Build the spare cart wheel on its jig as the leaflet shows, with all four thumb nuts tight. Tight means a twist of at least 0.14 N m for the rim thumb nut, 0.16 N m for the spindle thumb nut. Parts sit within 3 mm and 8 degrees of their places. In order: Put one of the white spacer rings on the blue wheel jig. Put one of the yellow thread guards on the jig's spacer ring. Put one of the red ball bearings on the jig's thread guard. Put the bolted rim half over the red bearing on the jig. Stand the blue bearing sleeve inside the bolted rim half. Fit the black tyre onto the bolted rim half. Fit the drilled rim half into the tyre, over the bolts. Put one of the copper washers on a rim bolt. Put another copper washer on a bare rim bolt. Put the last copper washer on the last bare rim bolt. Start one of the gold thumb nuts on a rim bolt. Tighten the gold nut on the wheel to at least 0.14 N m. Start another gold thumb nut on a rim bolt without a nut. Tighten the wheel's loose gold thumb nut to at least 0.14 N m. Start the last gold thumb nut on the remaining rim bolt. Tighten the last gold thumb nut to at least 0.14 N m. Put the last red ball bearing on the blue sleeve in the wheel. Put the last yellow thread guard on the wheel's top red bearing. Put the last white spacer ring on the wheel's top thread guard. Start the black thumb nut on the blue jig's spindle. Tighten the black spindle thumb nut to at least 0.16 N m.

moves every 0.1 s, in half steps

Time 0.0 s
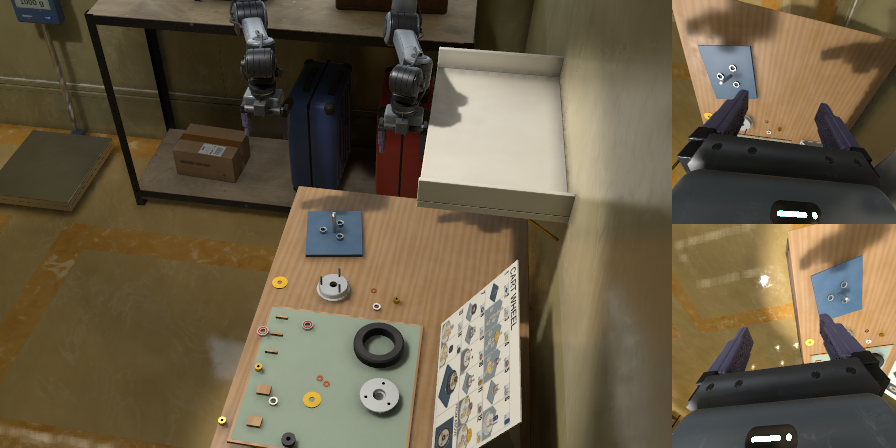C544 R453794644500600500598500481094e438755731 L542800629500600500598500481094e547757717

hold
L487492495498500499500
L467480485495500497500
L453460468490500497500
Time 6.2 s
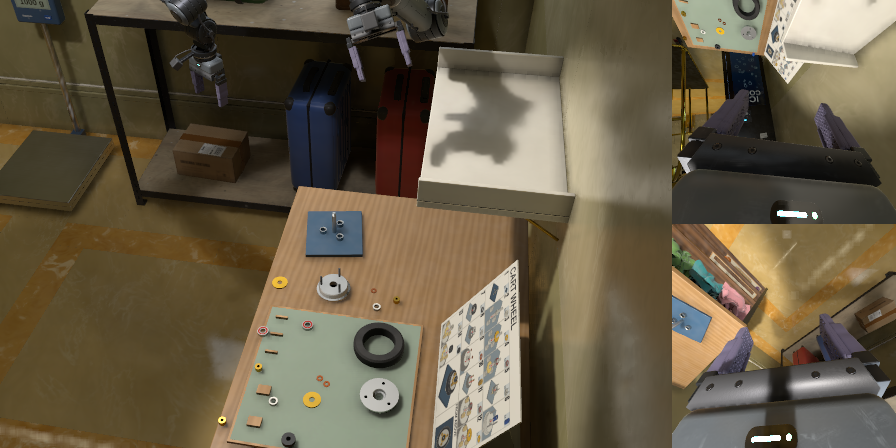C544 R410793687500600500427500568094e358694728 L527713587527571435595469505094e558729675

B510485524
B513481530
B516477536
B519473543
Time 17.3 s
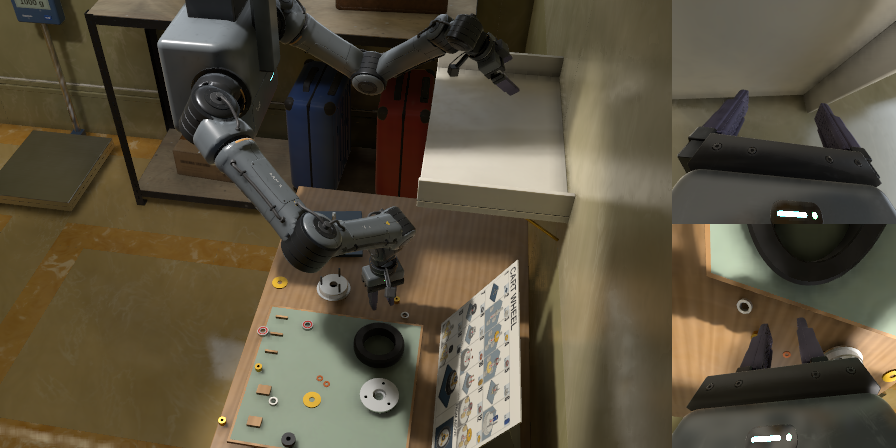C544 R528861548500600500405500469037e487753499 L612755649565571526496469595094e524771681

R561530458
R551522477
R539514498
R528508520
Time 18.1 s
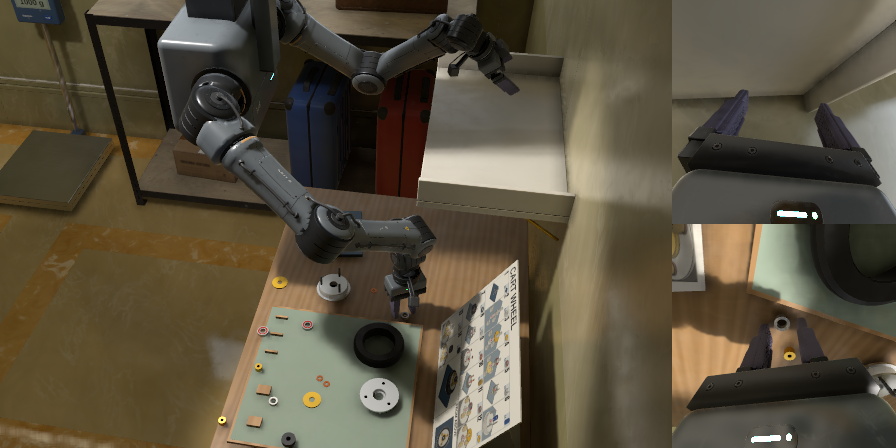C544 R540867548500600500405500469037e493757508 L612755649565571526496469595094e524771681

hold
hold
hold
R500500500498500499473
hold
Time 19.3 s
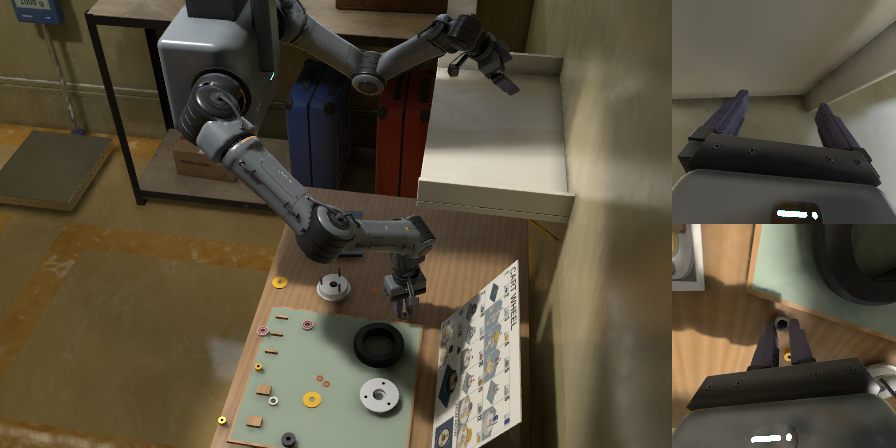C544 R540867548500600499405500469020e493757509 L612755649565571526496469595094e524771681

R498492495
R496486486
R487486470
R478486456
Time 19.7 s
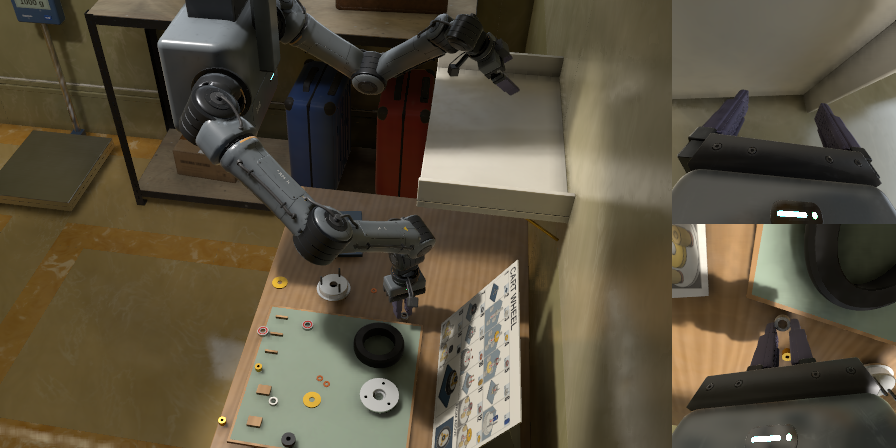C544 R539865544500600499405500469020e491755505 L612755649565571526496469595094e524771681

R478462465502490501500e481468458
R479434484502480501500
R462424495500472500500
R433434498500468500500
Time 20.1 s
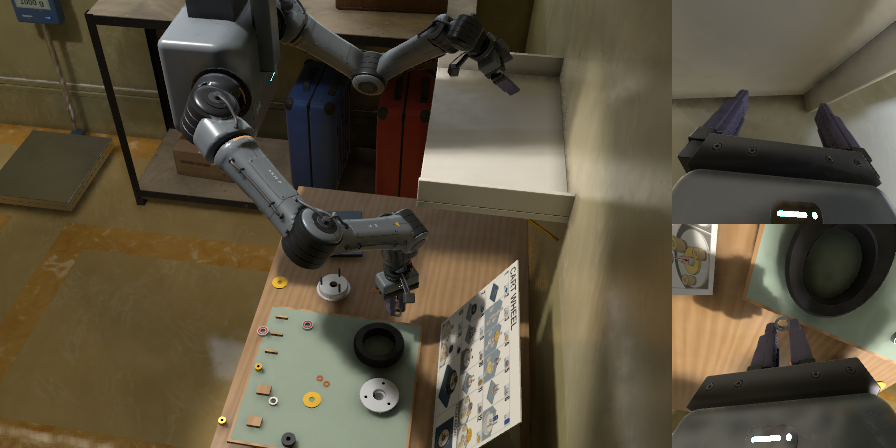C544 R533853540501600500410501456020e486747495 L612755649566571526496469595094e524771681

R412458499499468502500
R405482499499468502500
R410494511501466503500
R419496525502464501500e478496486
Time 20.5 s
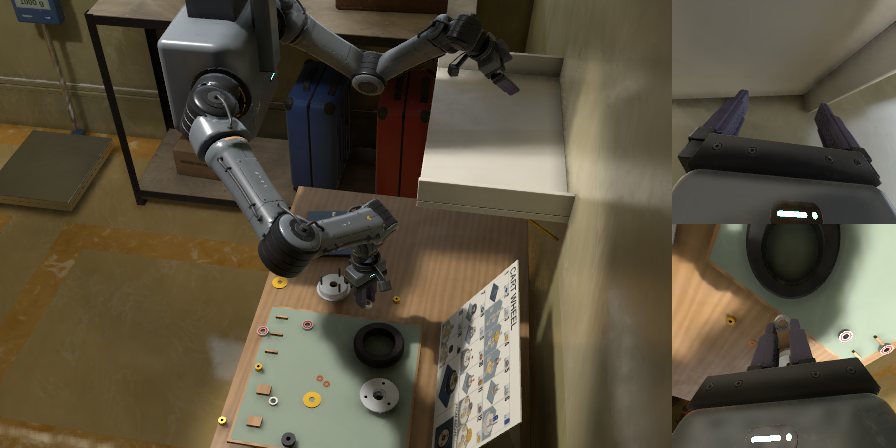C544 R513847541500600500424500435020e476743487 L612755649565571526496469595094e524771681

R432496543500464500500
R439496558500464500500
R445496577499464502500
R453494588499466502500
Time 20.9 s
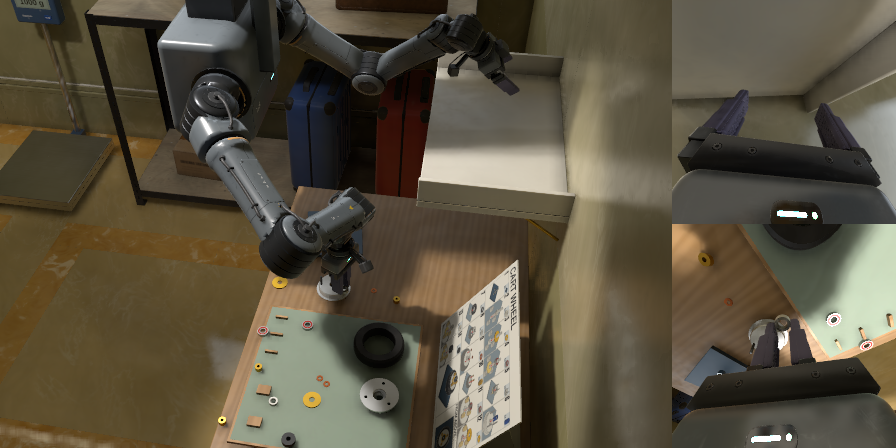C544 R499846553500600500445500417019e479746489 L612755649565571526496469595094e524771681

R464492597500468500500
R472492603500470500500e580516579
R478494604500472500500e591502601
R485494605500474500500e592488613
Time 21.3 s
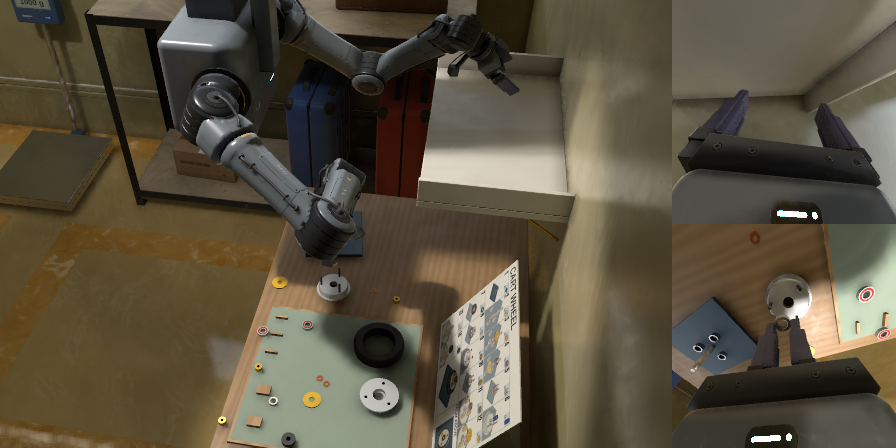C544 R493844576501600500466500406020e496750507 L612755649565571526496469595094e524771681

R489494605502478501500e582480623
R492494604499478502500e567484624
R494492604499478502500e548492623
R496492605500480500500e539482623
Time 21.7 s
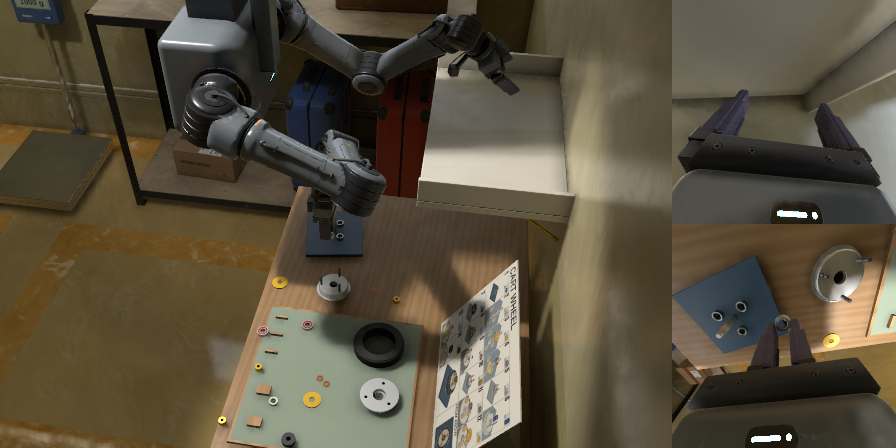C544 R491843596500600499481499402020e511747534 L612755649565571526496469595094e524771681

R500494598501482498500e526482612
R503496588500484500500e512494592
R500496564502488501500
R500496538502492501500
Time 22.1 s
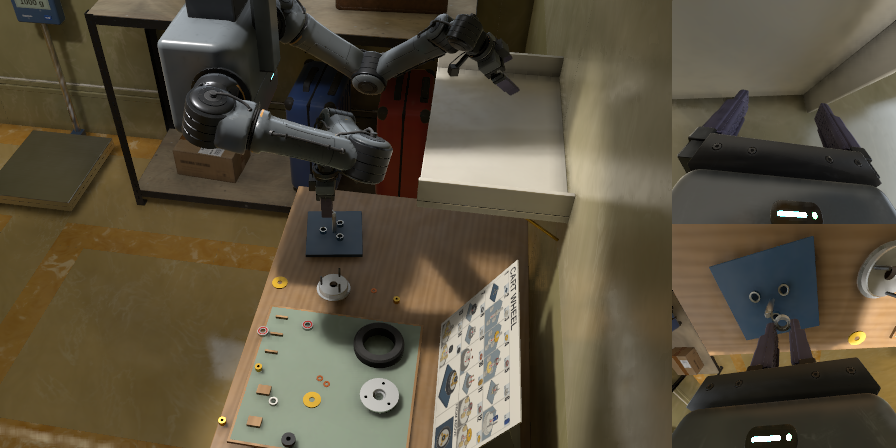C544 R492842618500600500495500400019e515745554 L612755649565571526496469595094e524771681

R500498516500496500500
R502500505
hold
hold
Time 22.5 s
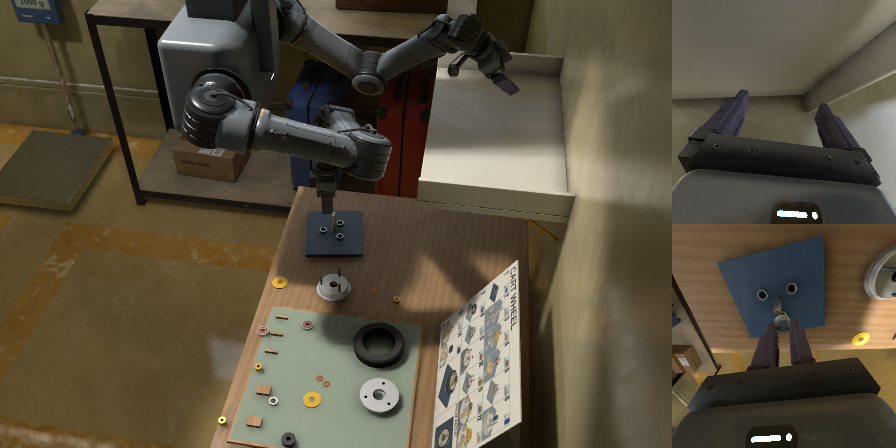C544 R492841620500600500496500400020e515745557 L612755649565571526496469595094e524771681

R506508506
R510516510
R510520507
R505520503
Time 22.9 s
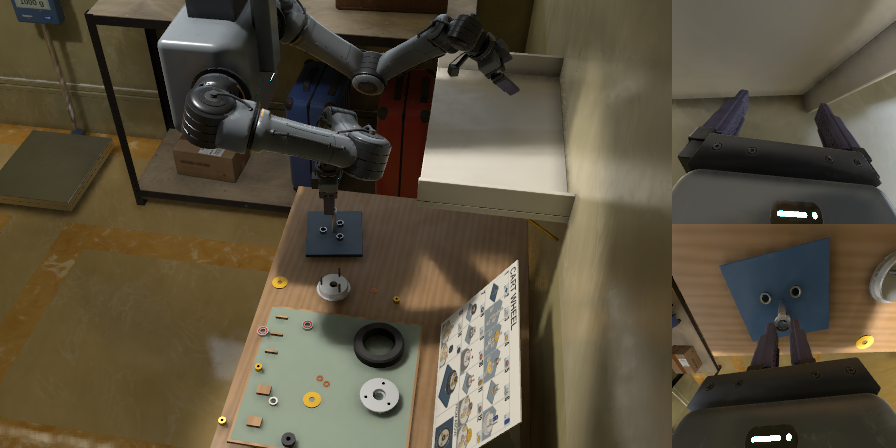C544 R494844621500600499496499400020e515746558 L612755649565571526496469595094e524771681

R502518501
R500520500
R500524500
R500530500
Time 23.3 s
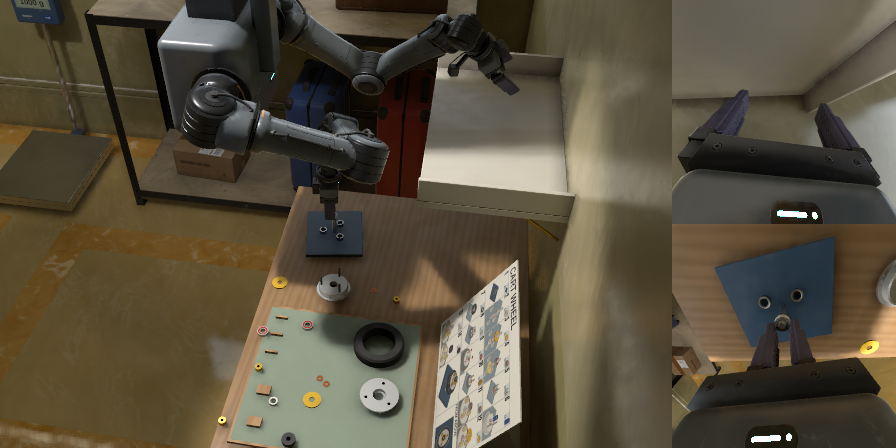C544 R494849621500600499497499400020e514749558 L612755649565571526496469595094e524771681

R500538500
R498544499
R500546500
R501544498
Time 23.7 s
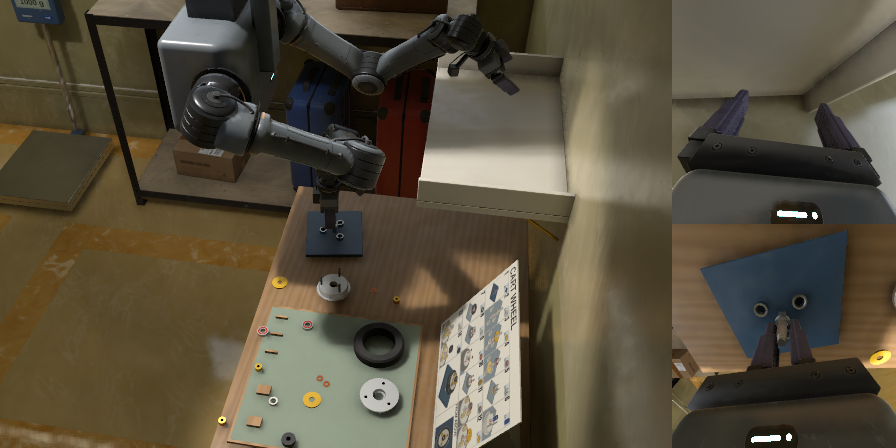C544 R494858621500600499496499400019e512754559 L612755649565571526496469595094e524771681

R500534500
R500522500
hold
hold
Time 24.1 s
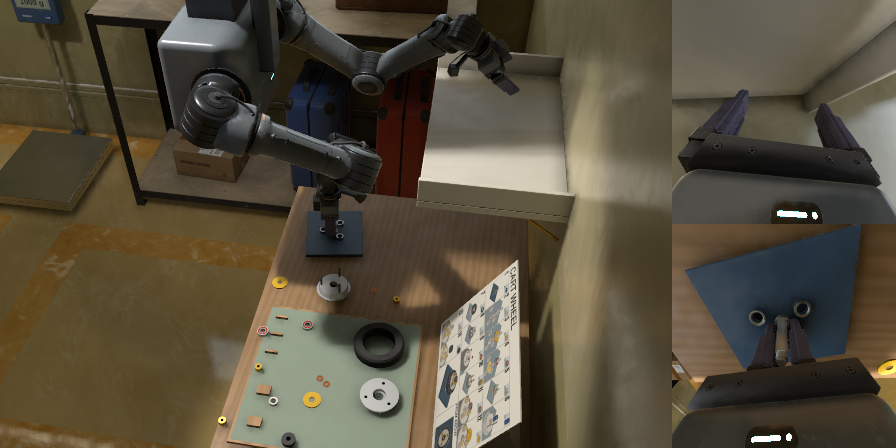C544 R494864621500600500496500400020e510757560 L612755649565571526496469595094e524771681

R500500500
hold
R500500500500500500514
R500500500500500500506
hold
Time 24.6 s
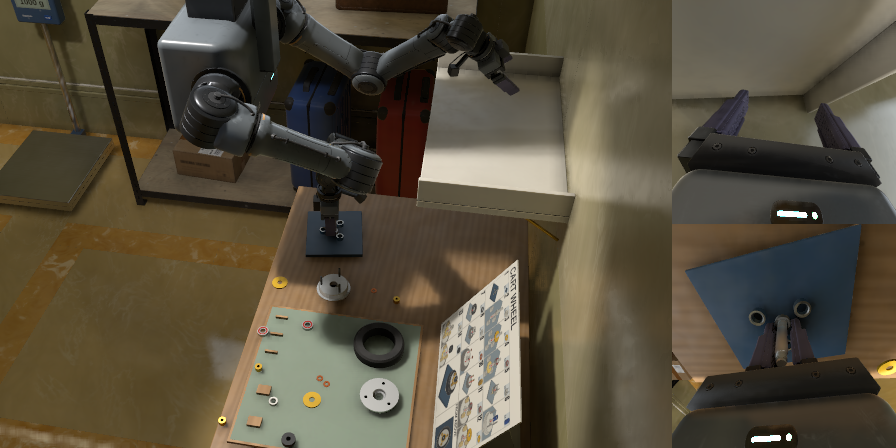C544 R494864621500600500496500400029e510757560 L612755649565571526496469595094e524771681

hold
hold
hold
R500496500
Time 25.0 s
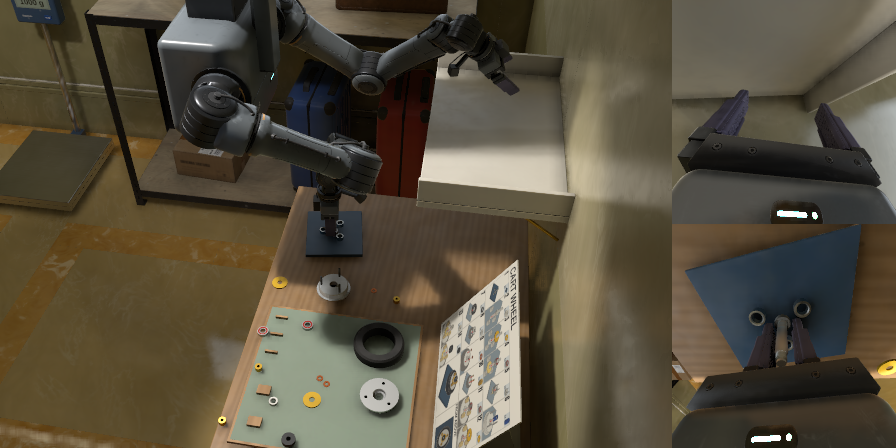C544 R494864621500600500496500400026e510757560 L612755649565571526496469595094e524771681

R500480500
R500460500
R500434500
R500416500e522450493
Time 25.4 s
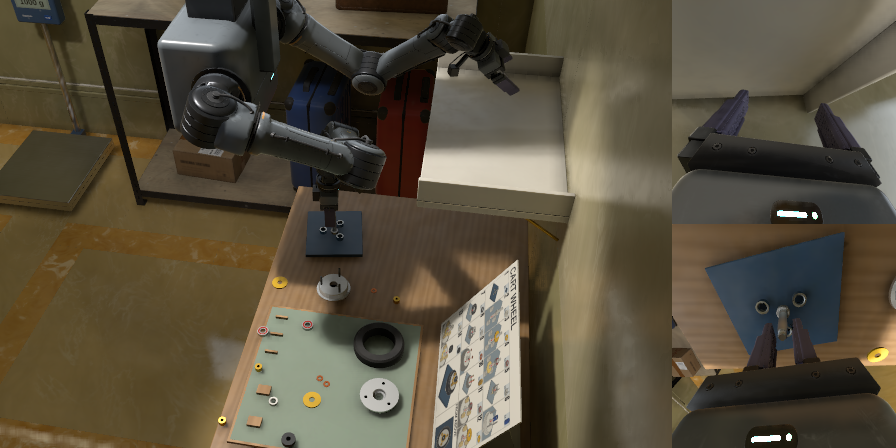C544 R494852622500600500496500400026e512753558 L612755649565571526496469595094e524771681

R498430495500506500500
R491456486500516500500
R470482463500524500500
R453502439500528500500
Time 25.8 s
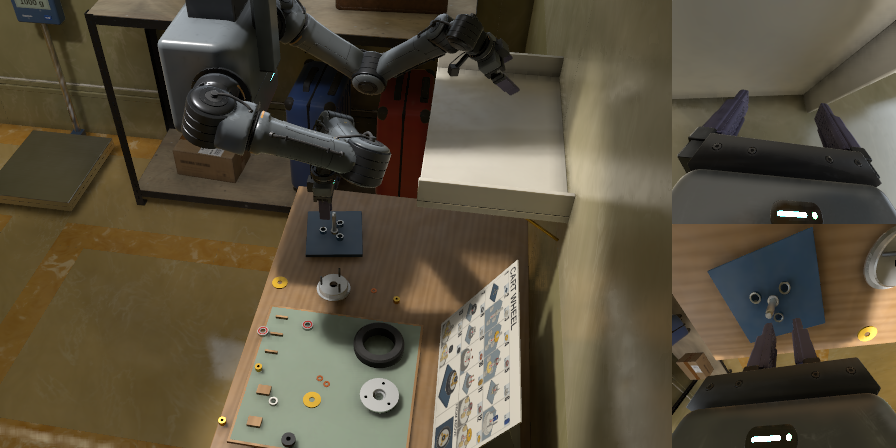C544 R491844618501600500486500401026e514747554 L612755649565571526496469595094e524771681

R446516423499530502500
R442524421499530502500
R440526421500532500500
R439526420500532500500
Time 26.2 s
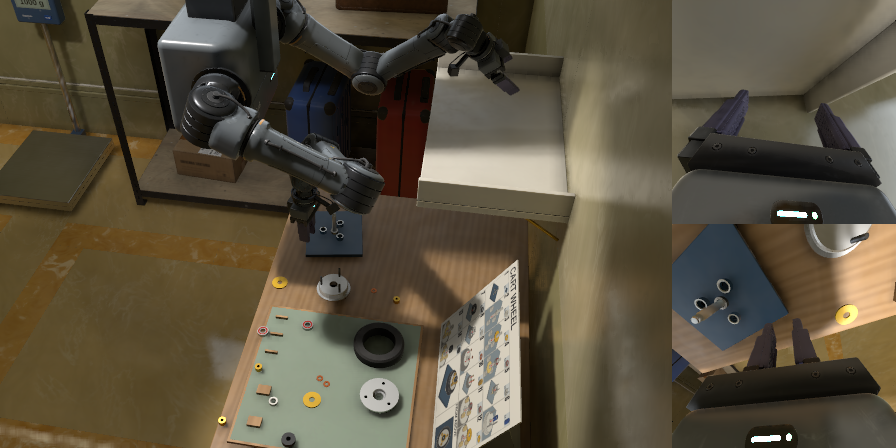C544 R476849599500600500460500408026e510753539 L612755649565571526496469595094e524771681

R440526418500532500500e471522432
R441526419500532500500
R444524427500530500500e446530414
R451520435500528500500e423540402
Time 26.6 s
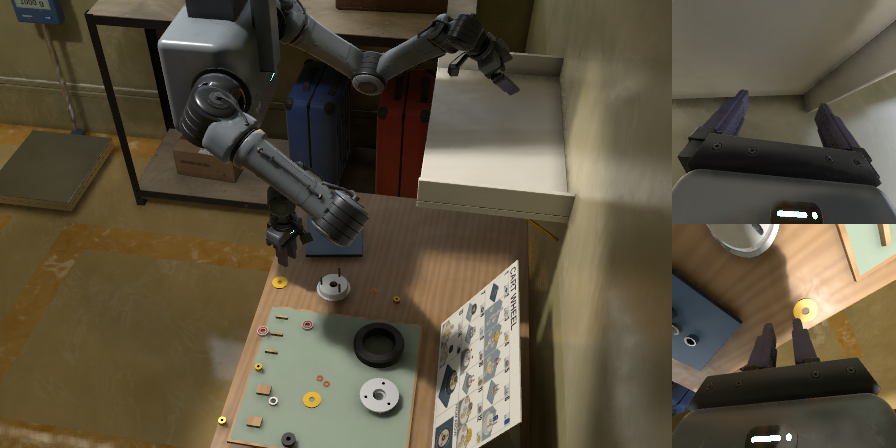C544 R463855582500600500439500421026e501759522 L612755649565571526496469595094e524771681

R465516452500520500500e424534417
R478510470500512500500e452516449
R492504489e479504480
R499502497
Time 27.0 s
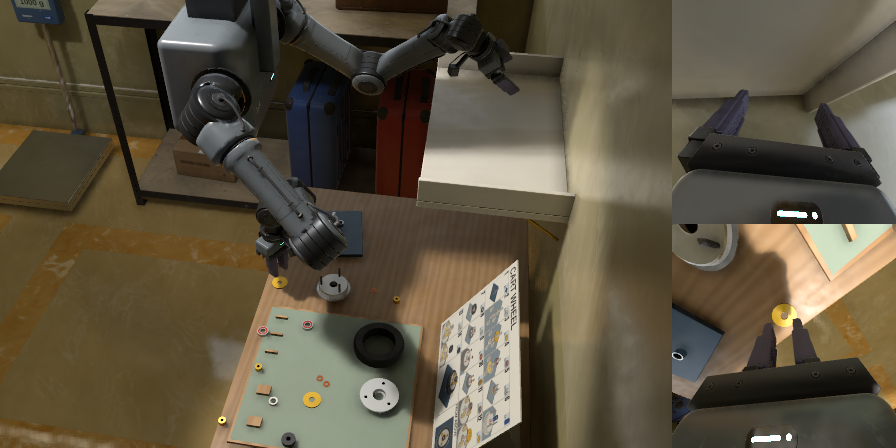C544 R459856576500600500433501426026e489763510 L612755649565571526496469595094e524771681

hold
hold
R500500500500500500532
hold
hold
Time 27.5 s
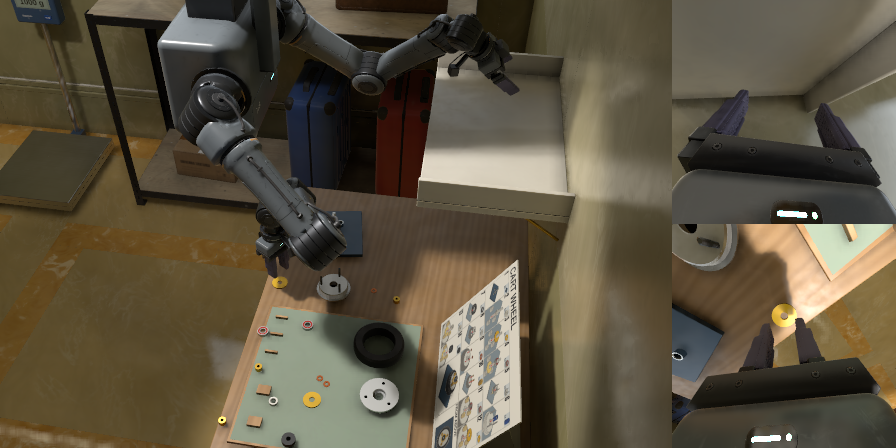C544 R459857576500600500433501426039e489764510 L612755649565571526496469595094e524771681

hold
hold
hold
R500502500
R501516498
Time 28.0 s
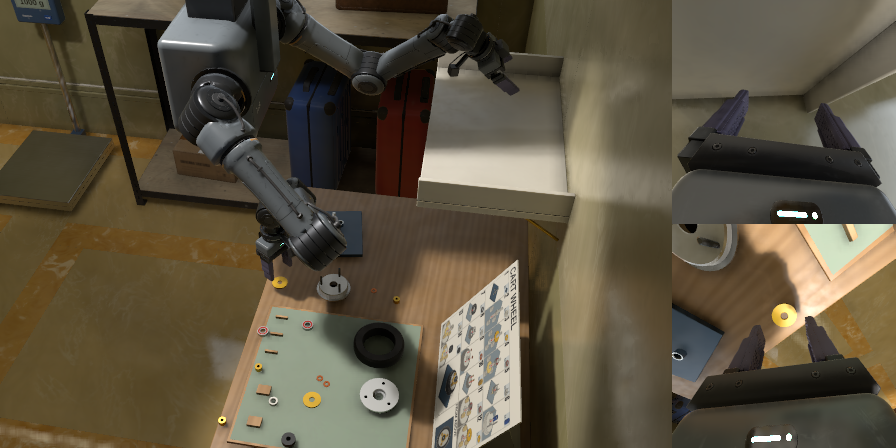C544 R459857576500600500433501426058e489764510 L612755649565571526496469595094e524771681

R501532498
R500540500e477518492
R500542500e467524489
R498536499e475518491
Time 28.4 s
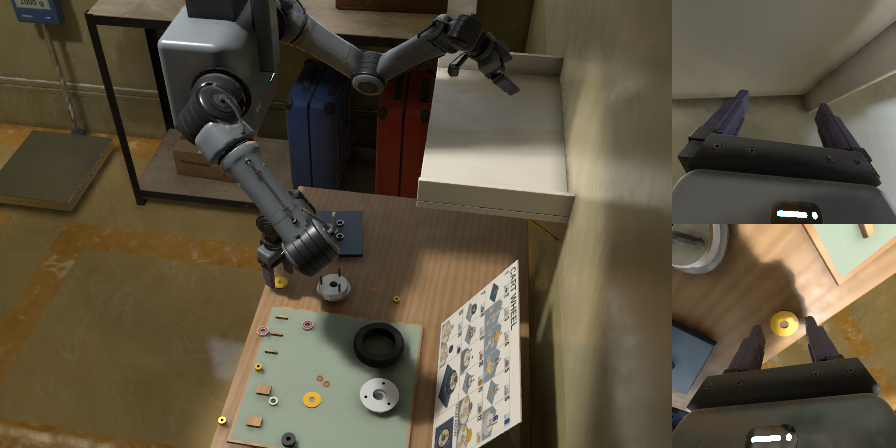C544 R459864576500600500433500426058e485767508 L612755649565571526496469595094e524771681

R499526497500500500500e488510498
R501512498e496502500
Re497500501
hold
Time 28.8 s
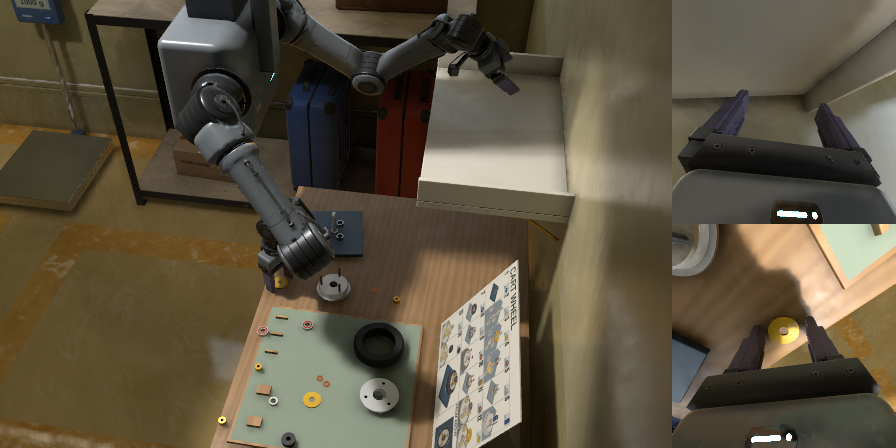C544 R459868576500600500433500426058e483768508 L612755649565571526496469595094e524771681

hold
R500500500500500500473
hold
hold
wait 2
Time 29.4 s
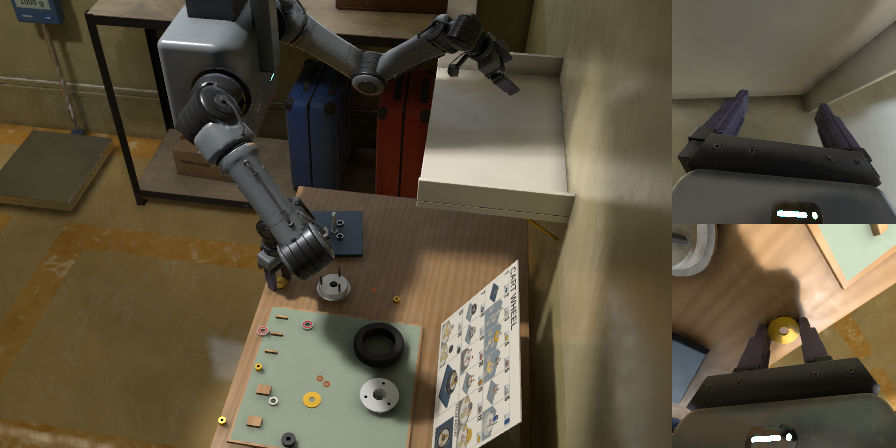C544 R459868576500600500433500426041e483768508 L612755649565571526496469595094e524771681

R501500503
R499498502
R500484500
R502466501
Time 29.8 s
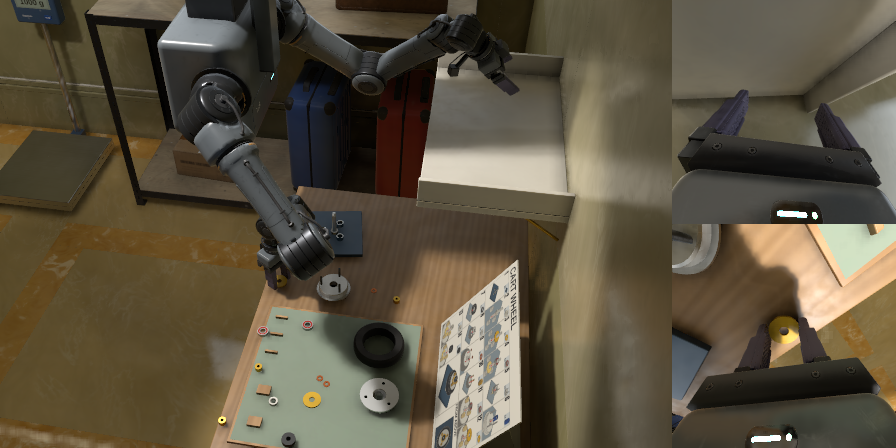C544 R459866576500600500433500426040e483768508 L612755649565571526496469595094e524771681

R508444511
R516428525e537492533
R531432544e570482569
R542442561e597462602
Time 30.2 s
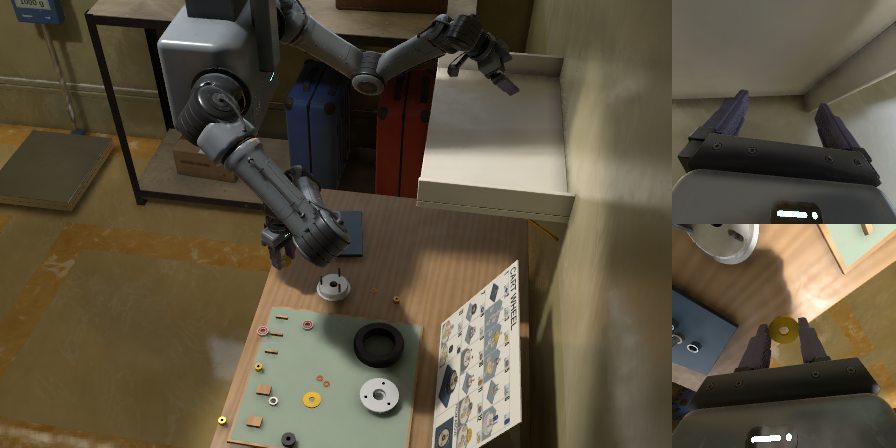C544 R464852583500600501433501426040e491765514 L612755649565571526496469595094e524771681

R548458571e603442616
R551470575e590430616
R552480577e562442601
R552484577e535464578
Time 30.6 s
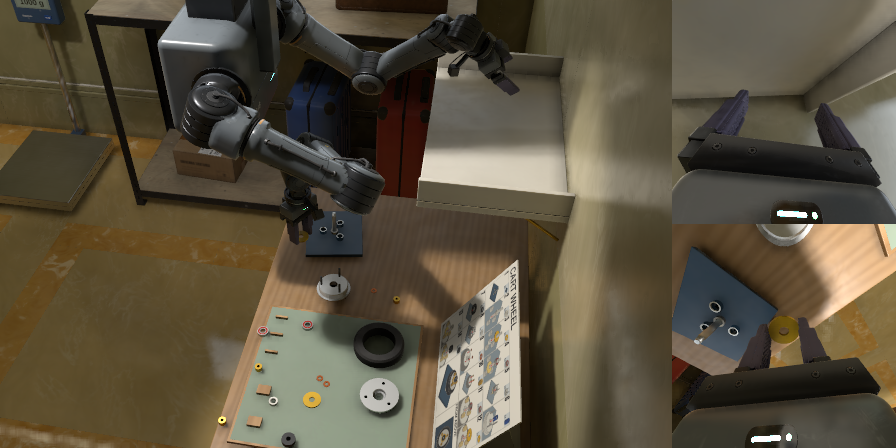C544 R475845600500600500433500426040e510753538 L612755649565571526496469595094e524771681

R552488580e525468572
R553488578e522460573
R549490574e514470562
R541490563e507486547
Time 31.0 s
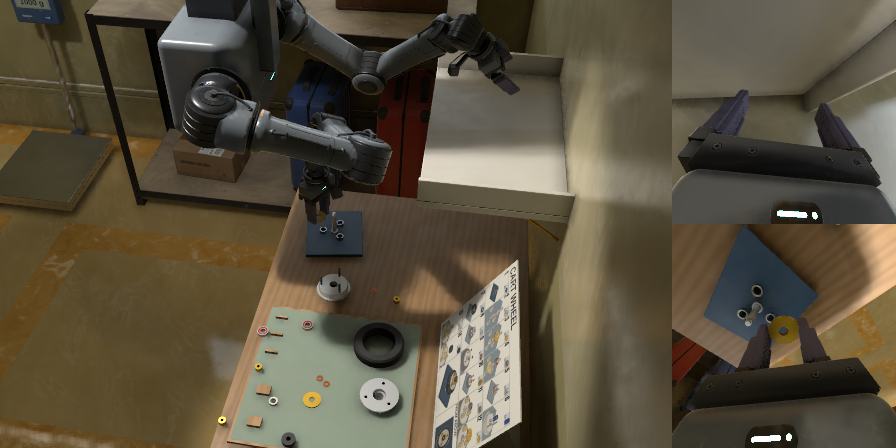C544 R486843614500600499433500426040e515746554 L612755649565571526496469595094e524771681

R529494543e502494530
R518496526
R508498511
hold
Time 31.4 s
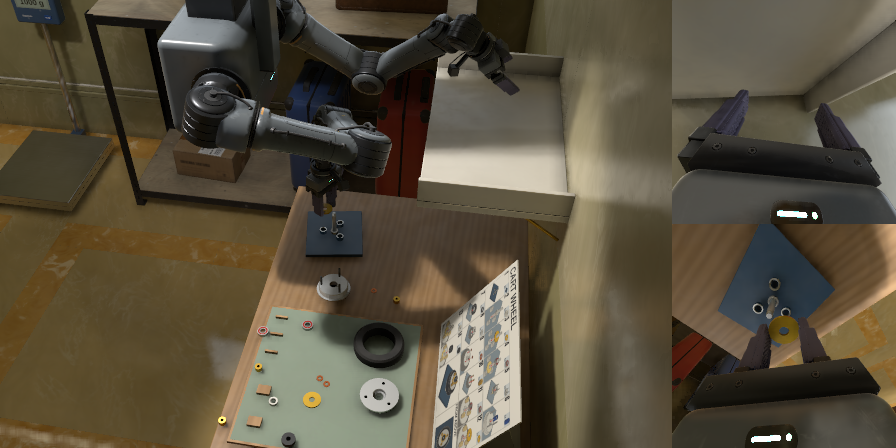C544 R490842621500600500433500426040e515745558 L612755649565571526496469595094e524771681

hold
R515504501
R529510502
R530514503
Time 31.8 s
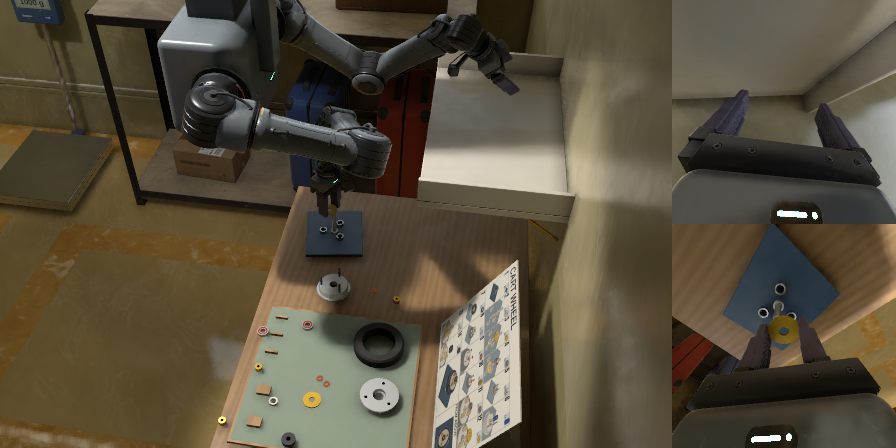C544 R494844621500600500433500426040e515745558 L612755649565571526496469595094e524771681

R522516501
R512518499
R504520500
R502520501
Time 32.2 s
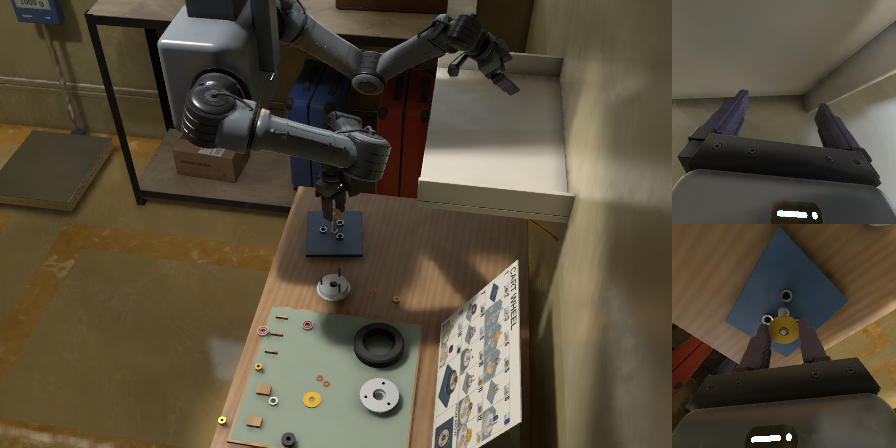C544 R497848621500600500433500426040e515746558 L612755649565571526496469595094e524771681

R500522500
R500530500
R501540498
R501542498
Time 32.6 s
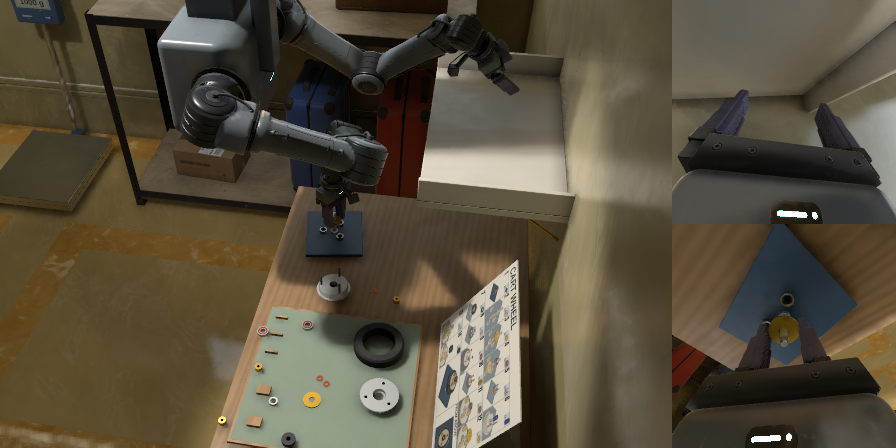C544 R497854621500600500433500426040e513750558 L612755649565571526496469595094e524771681

R501542498
R501532498
R499520497
R501510498
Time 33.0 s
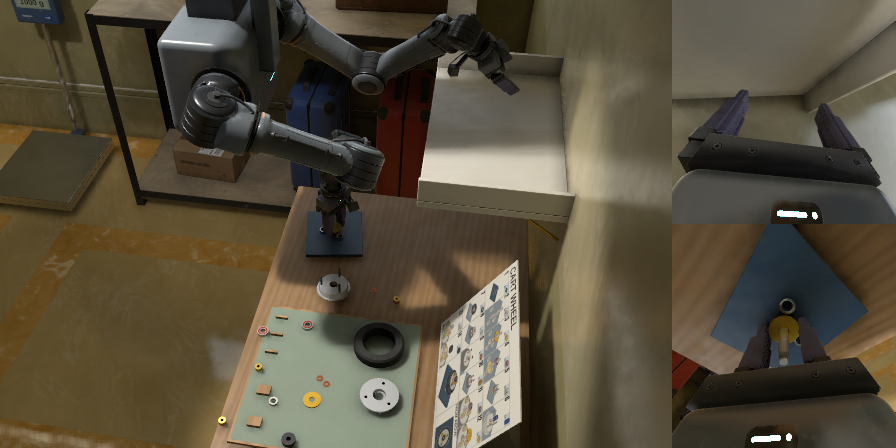C544 R497861621500600500433500426040e511754559 L612755649565571526496469595094e524771681

hold
hold
hold
R500500500500500500515
R500500500500500500512
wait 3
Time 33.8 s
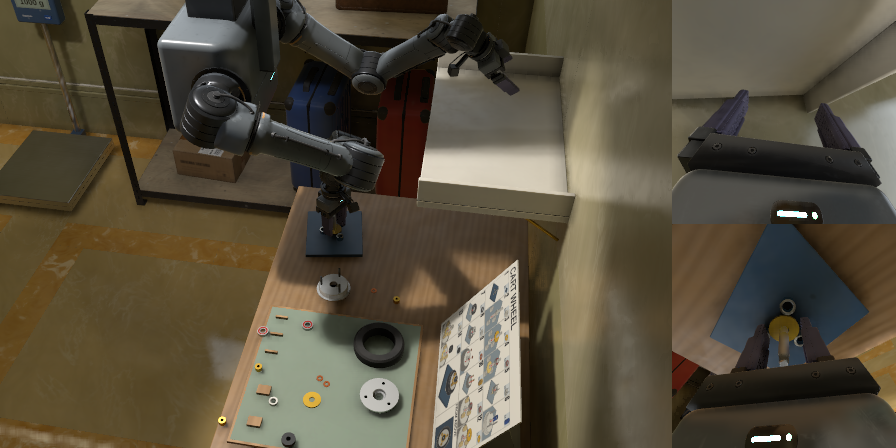C544 R497862621500600500433500426052e511755559 L612755649565571526496469595094e524771681

hold
R500490500
R500470500e510480498
R500448500e515466497
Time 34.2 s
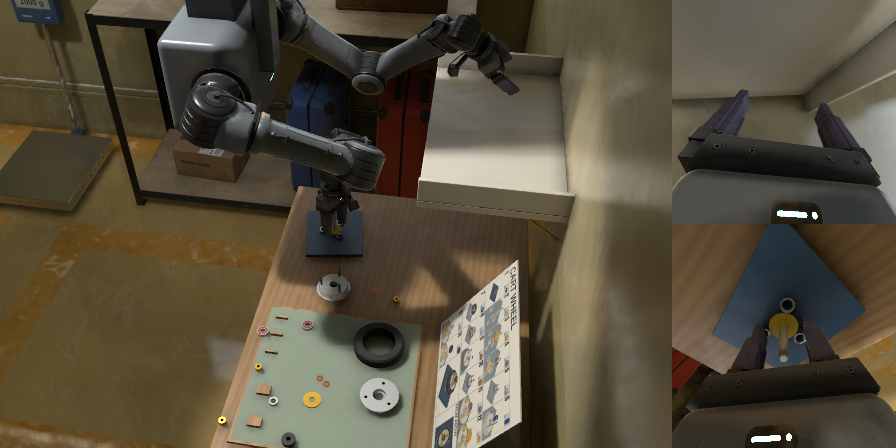C544 R497859621500600500433500426052e512753559 L612755649565571526496469595094e524771681

R500428500
R499430493
R496448478
R491472452
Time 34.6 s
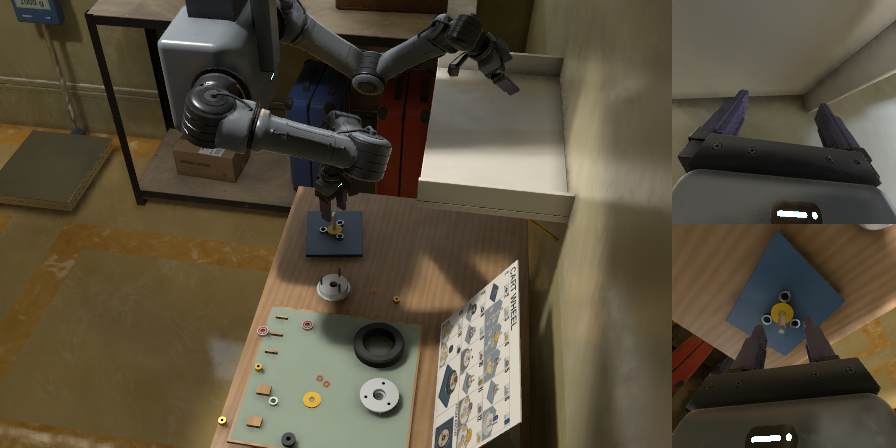C544 R496845619500600500433500426052e515745555 L612755649565571526496469595094e524771681

R484492424
R482506402
R480512397e486492407
R480514398e481490408
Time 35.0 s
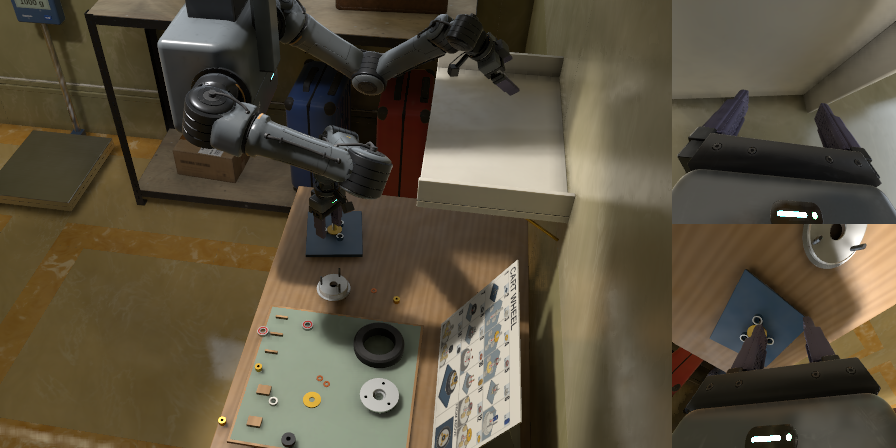C544 R493844602500600500433500426052e514743537 L612755649565571526496469595094e524771681

R480514398e473490402
R480514397e463490399
R480514397e446500389
R480514398e425510381
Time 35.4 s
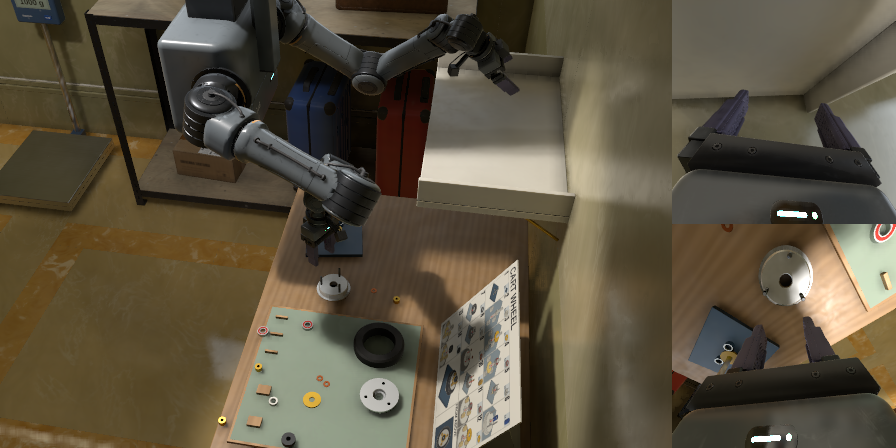C544 R487848577500600500433500426052e505741514 L612755649565571526496469595094e524771681

R480514398e404512378
R480514398e390508384
R480516397e385496398
R480514401e382490414
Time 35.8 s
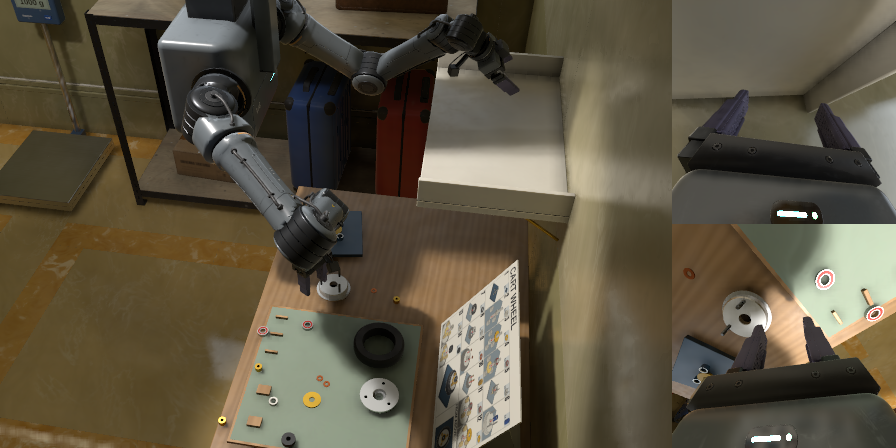C544 R482851554500600500433500426052e481742489 L612755649565571526496469595094e524771681

R483512409e387486431
R487510427
R492508451
R498504474
